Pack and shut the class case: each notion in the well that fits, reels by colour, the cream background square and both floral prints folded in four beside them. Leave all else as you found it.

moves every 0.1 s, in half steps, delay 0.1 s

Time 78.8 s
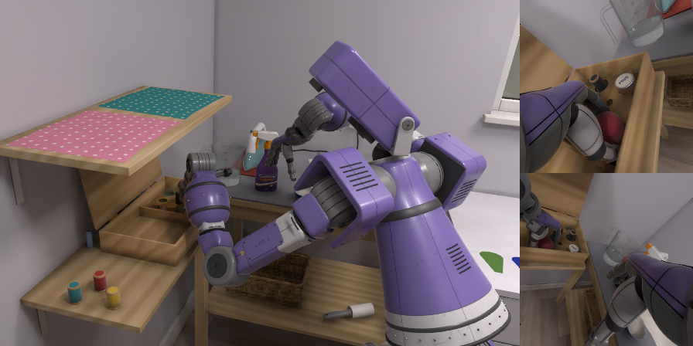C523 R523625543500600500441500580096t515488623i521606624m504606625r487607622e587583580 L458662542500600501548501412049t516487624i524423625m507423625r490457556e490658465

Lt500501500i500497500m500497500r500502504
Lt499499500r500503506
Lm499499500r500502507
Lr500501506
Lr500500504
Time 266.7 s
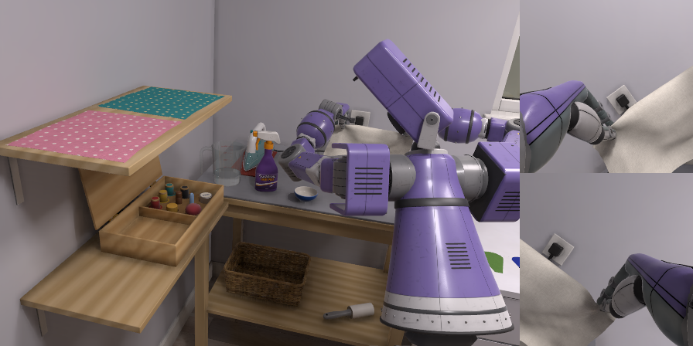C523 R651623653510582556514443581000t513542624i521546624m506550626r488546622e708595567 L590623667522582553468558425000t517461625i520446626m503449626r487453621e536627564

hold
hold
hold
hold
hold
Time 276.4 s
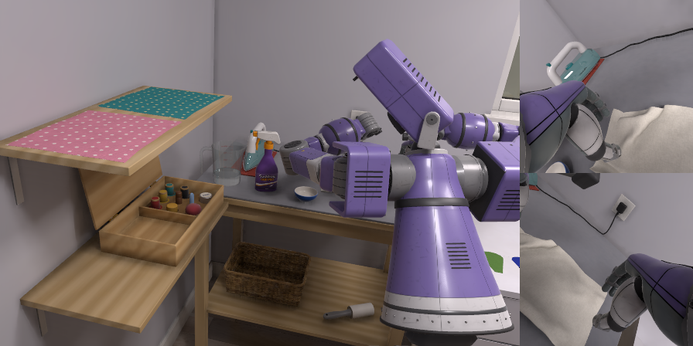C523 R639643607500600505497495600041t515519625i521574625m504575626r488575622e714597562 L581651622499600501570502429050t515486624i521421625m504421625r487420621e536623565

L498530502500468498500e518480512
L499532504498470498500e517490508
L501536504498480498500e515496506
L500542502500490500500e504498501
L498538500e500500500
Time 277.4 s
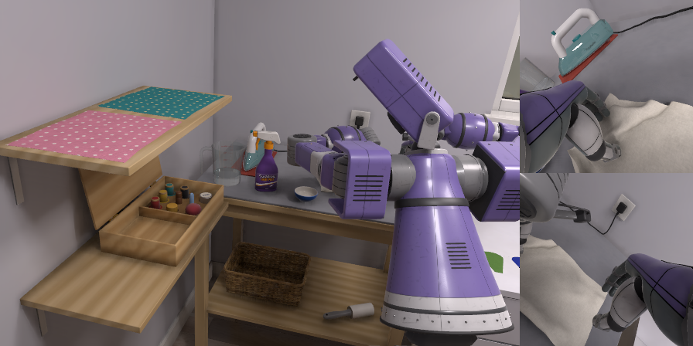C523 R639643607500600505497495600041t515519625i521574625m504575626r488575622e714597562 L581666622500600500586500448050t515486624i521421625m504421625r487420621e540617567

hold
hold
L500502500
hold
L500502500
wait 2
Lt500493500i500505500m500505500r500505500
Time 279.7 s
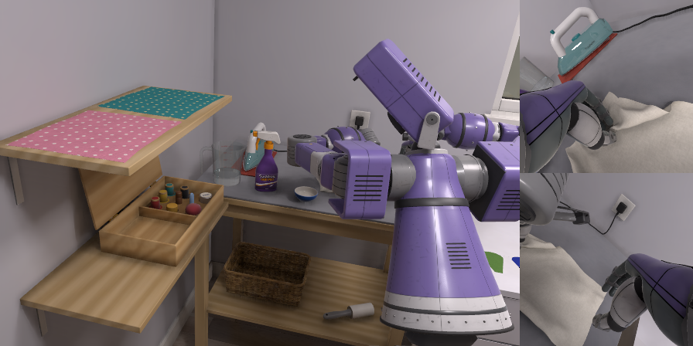C523 R639643607500600505497495600041t515519625i521574625m504575626r488575622e714597562 L581667622500600500586500448008t515465625i521440625m504443625r487440621e540617567

Lt500494500i500505500m500506500r500505500
Lt500494500i500505500m500506500r500505500
Lt500493499i500505500m500506499r500505500
Lt500492499i500506500m500506499r500505500
Lt500497499i500507499r500505500
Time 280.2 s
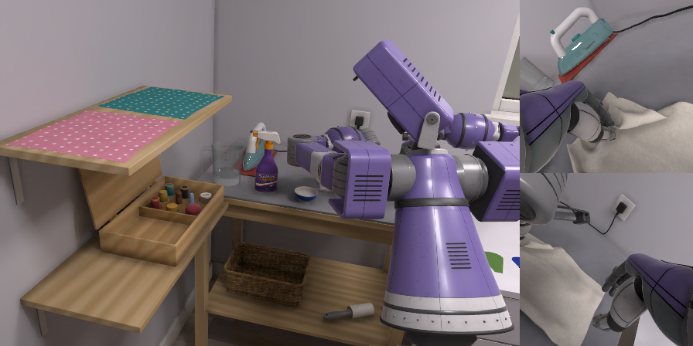C523 R639643607500600505497495600041t515519625i521574625m504575626r488575622e714597562 L581667622500600500586500448000t515461626i521445626m504449626r487448622e540617567

Li500508498m501503499r500505500
Lt501482495i499511496m501506497
Lt503468488i498517493m501510495
Lt505456479i497523489m501513493
Lt505456477i498524488m502514492
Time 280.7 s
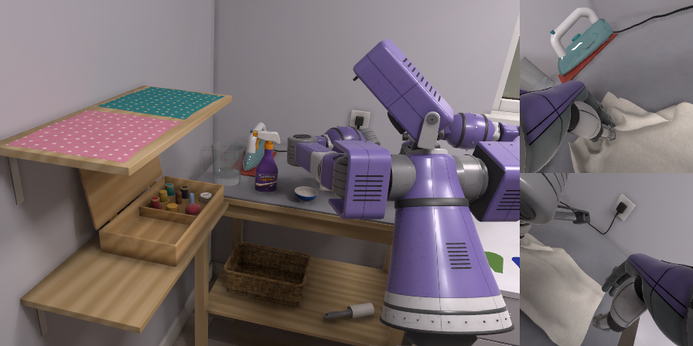C523 R639643607500600505497495600041t515519625i521574625m504575626r488575622e714597562 L581667622500600500586500448000t515460626i520448626m503452626r487453622e540617567

Lt505457478m502512493
hold
hold
Li497528487
hold
hold
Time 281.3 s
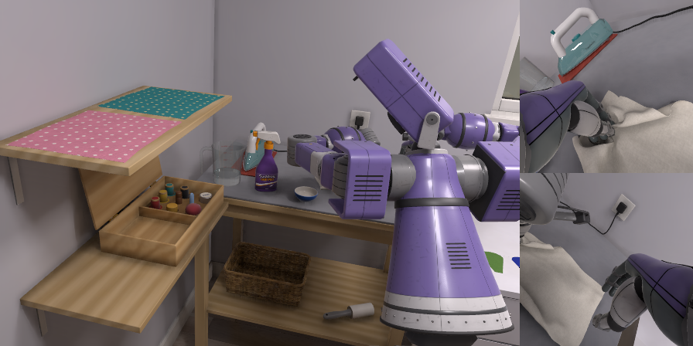C523 R639643607500600505497495600041t515519625i521574625m504575626r488575622e714597562 L581667622500600500586500448000t517455625i521445627m505457623r487453622e540617567

hold
L498498500m500503498
L498494500t504463480e500488502
L498488500e498476502
L500480500e498472502
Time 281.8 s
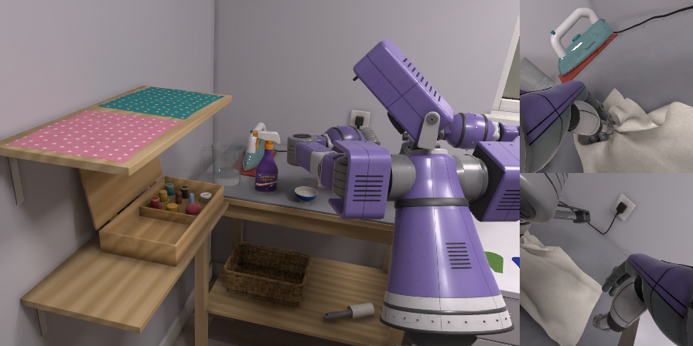C523 R639643607500600505497495600041t515519625i521574625m504575626r488575622e714597562 L580666622500600500586500448000t515452624i523445627m505461620r487453622e540616567

L500474500e498466502
L500472500e498460502
L500470500e498458500
L500468498e500456500
L500468500e500456498
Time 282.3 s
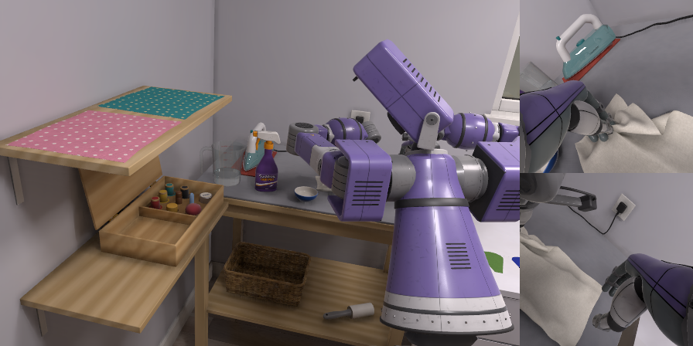C523 R639643607500600505497495600041t515519625i521574625m504575626r488575622e714597562 L580660622500600500586500448000t515452624i523445627m505461620r487453622e539607568

L498470500e504458499
L500474500e499464496
L500478500e502472498
L502486500e502480498
L500490500e504482499
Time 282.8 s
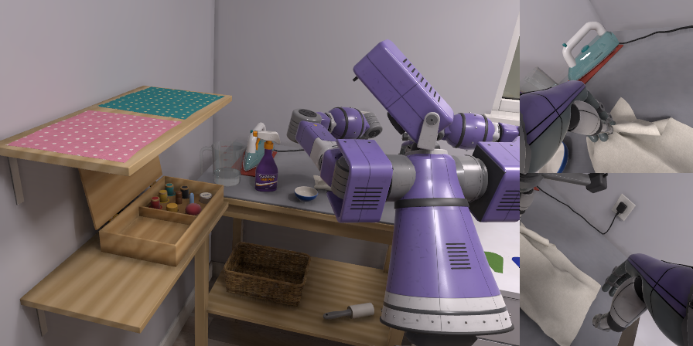C523 R639643607500600505497495600041t515519625i521574625m504575626r488575622e714598562 L580653622500600500586500448000t515452624i523445627m505461620r487453622e540597567

L500494500e502488500
hold
hold
hold
hold
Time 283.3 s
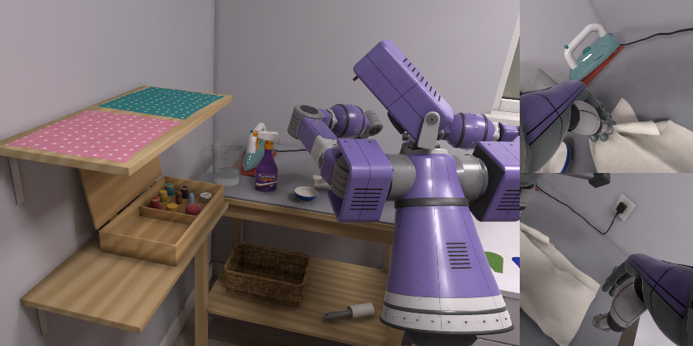C523 R639643607500600505497495600041t515519625i521574625m504575626r488575622e714597562 L580651622500600500586500448000t515452624i523445627m505461620r487453622e540594567

hold
L500498500500496500500
L498496500500492500500
L496494499500486500500e510488501
L494490499500480500500e514476500
L492486499500476500500e518470499
L490484499500474500500e520468499
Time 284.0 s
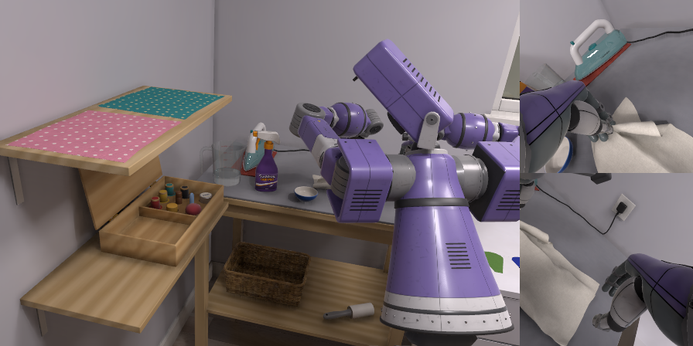C523 R639643607500600505497495600041t515519625i521574625m504575626r488575622e714597562 L580650622500600500590500457000t515452624i523445627m505461620r487453622e542592567

L490486498498474500500e520468497
L490484498500474500500e516476498
L492484497500474500500e514488500
L492484497500474500500e514492502
L493488497498478500500
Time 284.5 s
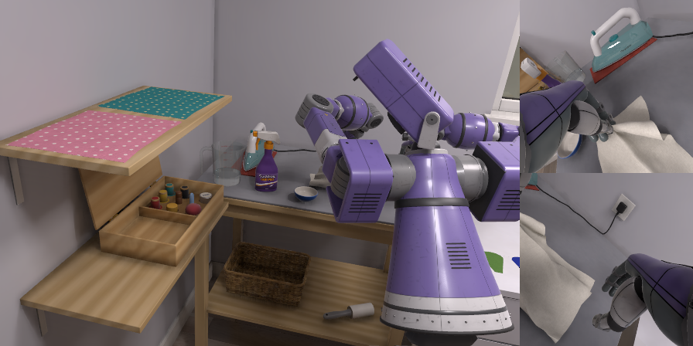C523 R639643607500600505497495600041t515519625i521574625m504575626r488575622e714597562 L577646622500600500598500480000t515452624i523445627m505461620r487453622e547586567

L494490499498482500500
L496494501500488500500
L496496501500492500500
L498498500500496500500
L500500500
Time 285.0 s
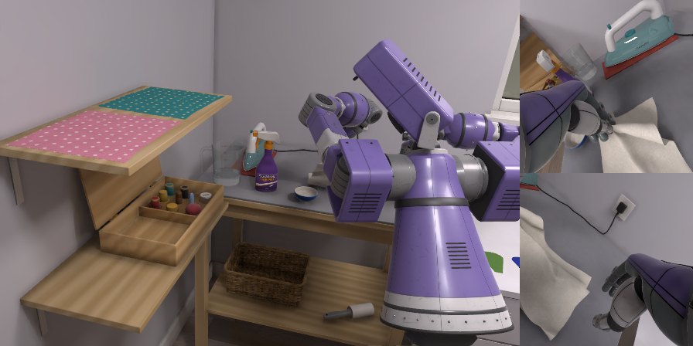C523 R639643607500600505497495600041t515519625i521574625m504575626r488575622e714597562 L575643621500600500600500494000t515451624i523445627m505461620r487453622e549585567

hold
hold
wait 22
L500500500501500504500
L498500500501500508500e512492500
L498502498502502512500e518484499
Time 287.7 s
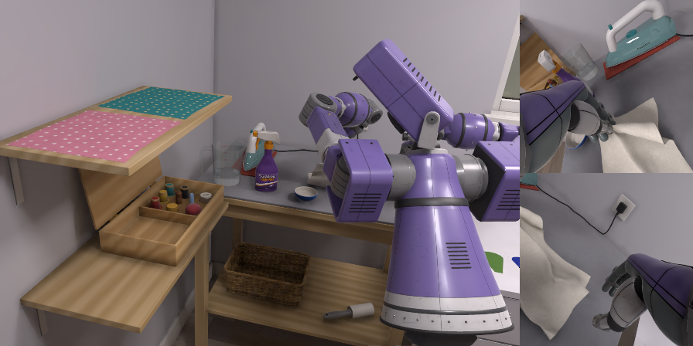C523 R639643607500600505497495600041t515519625i521574625m504575626r488575622e714597562 L575643621498600500600502495000t515451624i523445627m505461620r487453622e549585568

L496504499500502516500
L495506497501502522500
L495512495502504524500
L497514492502504524500e527498502
L497518492504504526500e531504506
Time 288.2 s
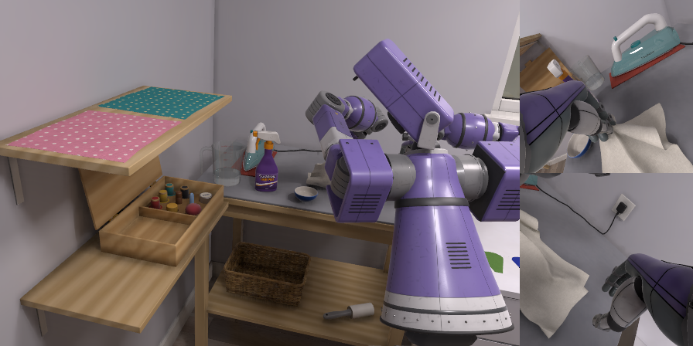C523 R639643607500600505497495600041t515519625i521574625m504575626r488575622e714597562 L573645620481598501598519492000t515451624i523445627m505461620r487453622e554584568

L501520492504504524500
L502524488502504524500
L500526486501504522500
L502528486503504518500
L502524488502504514500
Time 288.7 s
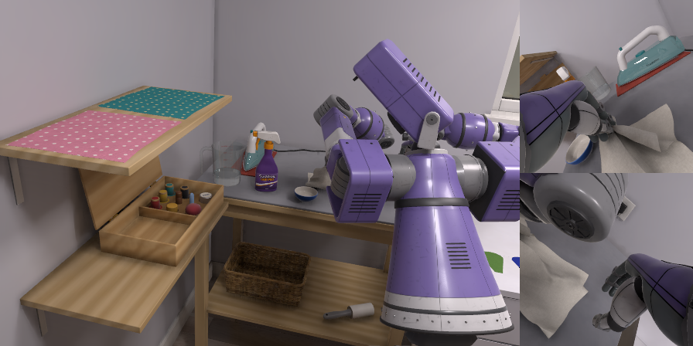C523 R639643607500600505497495600041t515519625i521574625m504575626r488575622e714597562 L573651618461592505591539489000t515451624i523445627m505461620r487453622e561587570

L502520490501502510500
L501512494501502506500
L501508496
L502504498500500502500
hold
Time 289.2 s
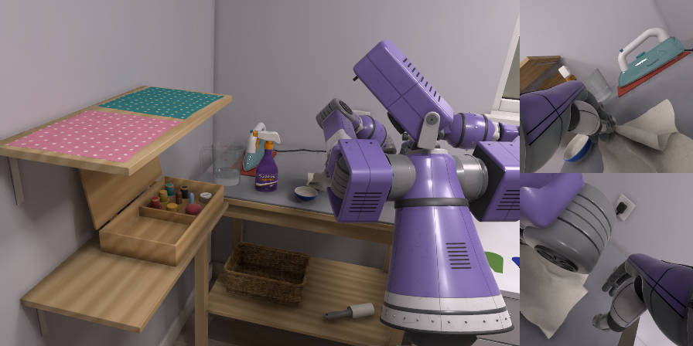C523 R639643607500600505497495600041t515519625i521574625m504575626r488575622e714597562 L573655616455589506588545488000t515451624i523445627m505461620r487453622e563590570

hold
hold
Lt504471484i496523490m500499500r500497501
Lt501497497i498505497m499482505r499485502
Lt500525501i499482500m499467506r497467502
Lt500533502i499476499m499456507r499469500
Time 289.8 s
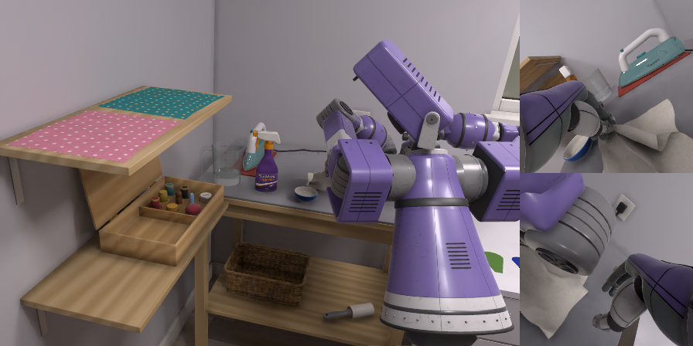C523 R639643607500600505497495600041t515519625i521574625m504575626r488575622e714597562 L573655616455589506588546488000t515450623i523442627m505458620r487445623e564590570

Lt500536502i498479498m499466504r501480498
Lt499522499i499486498r502492498
Lt500510499
Li500498500
Lt500501500
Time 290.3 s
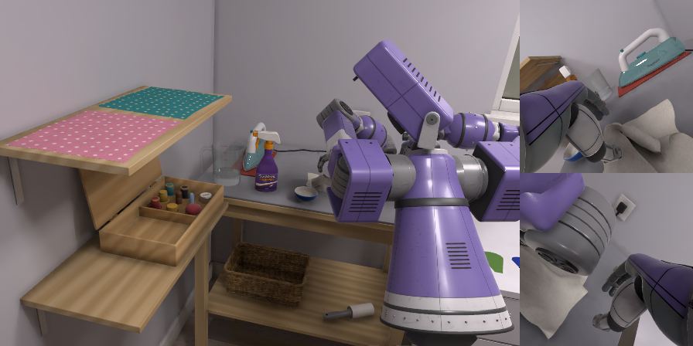C523 R639643607500600505497495600041t515519625i521574625m504575626r488575622e714597562 L573655616455589507588546488056t515488624i521418625m504418625r487418622e564590570

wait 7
L500498500
L500492500
L500482500
L500474500
L500468500498502498500
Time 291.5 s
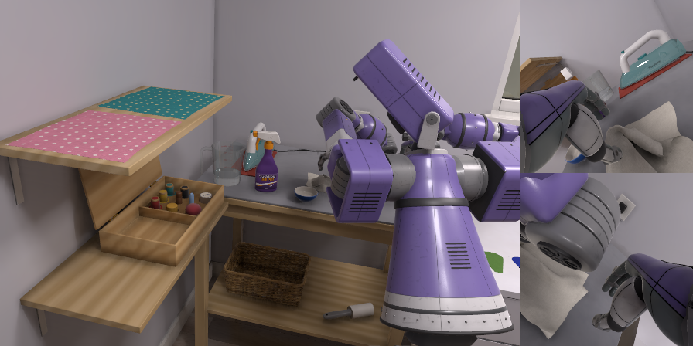C523 R639643607500600505497495600041t515519625i521574625m504575626r488575622e714597562 L573652616455589507588546488056t515489624i521418626m504418625r487418622e564589570

L500462500497506496500
L500462500497512492500e482462488
L500466500496518488500
L502474498494524487500
L502480498492526485500
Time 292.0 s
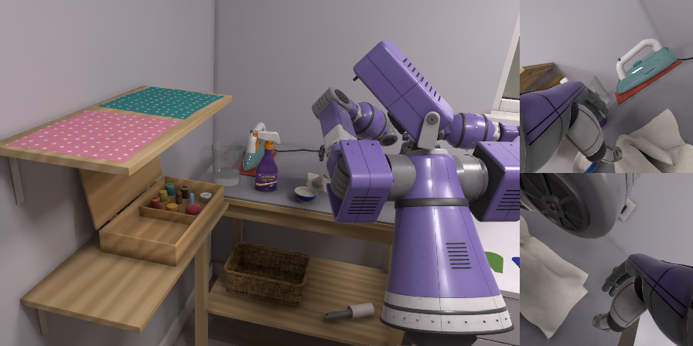C523 R639643607500600505497495600041t515519625i521574625m504575626r488575622e714597562 L573643616462592508589539477056t515489624i521418626m504418625r487417622e559581568

L502484500492526485500
L502488500494526485500
L502490500493526483500
L502492500491526483500
L502494500492526485500e459486482
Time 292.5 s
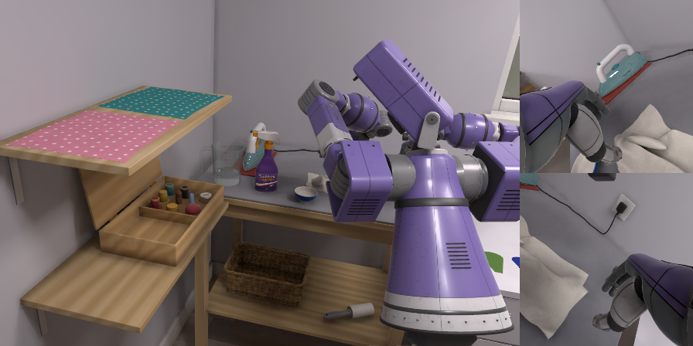C523 R639643607500600505497495600041t515519625i521574625m504575626r488575622e714597562 L575640615477597509585524453056t515489624i521418626m504418625r487417622e547575563

L502496500494528485500
L502496500494524485500
L500498498494520487500
L500500500495514491500
L500500500497510494500
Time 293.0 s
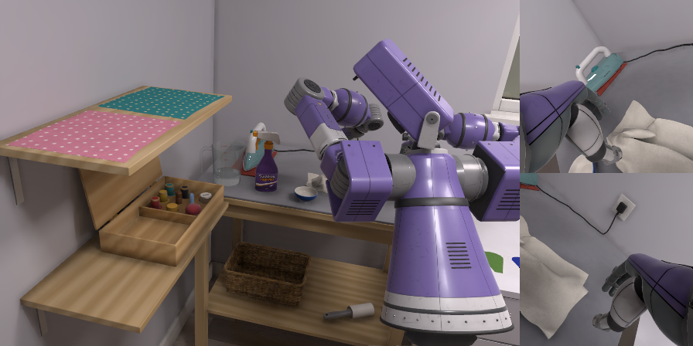C523 R639643607500600505497495600041t515519625i521574625m504575626r488575622e714597562 L575639615491599507575511435056t515489624i521418626m504418625r487417622e537573559

L500500500499506496500
L500500500500502498500
hold
hold
R497500505500498500500t500496500i500504500m500504500r500504500 L497502507500504500500t500499500r500504500
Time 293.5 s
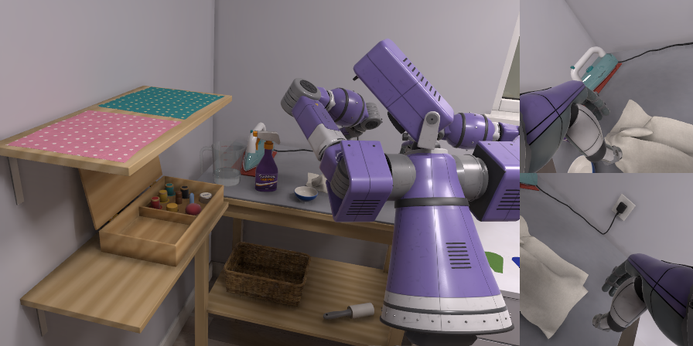C523 R639643607500600505497495600041t515519625i521574625m504575626r488575622e714597562 L576639615494600506573508432056t515489624i521418626m504418625r487417622e534574558

R492502511500496500500 L494504513498508498500t500490500i500505500m500503500
R485504518498496500500 L489508522495514497500t500497500i500502500m500502500r500502500
R479506525496494501500 L486512528495518497500t500493500i500504500m500503500r500501500
R476510530496492501500 L485518533495522497500t500501500i500501500
R476514532496492501500 L485522535495526497500t500501500
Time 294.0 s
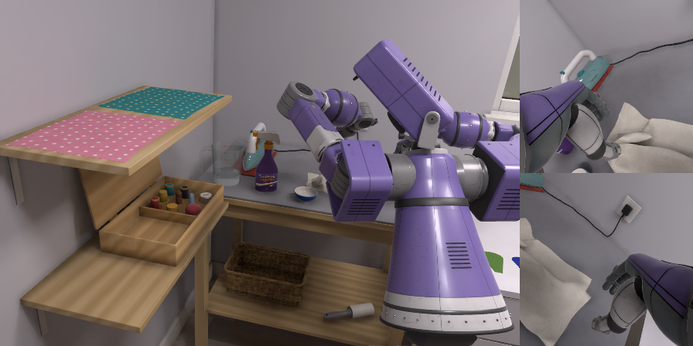C523 R635644612499600503493497600048t515515625i521578625m504579626r488579622e711597564 L574641620496600503565505424047t515483624i521421626m504421625r487421622e531576558

R476518532498494498500 L483524535495526497500e479518495
R476518530498496498500 L483526535497526496500e483516496
R476522528498496500500 L482528531497526496500
R476524528 L482530529498526498500
R478528528500498500500 L482532529500526498500
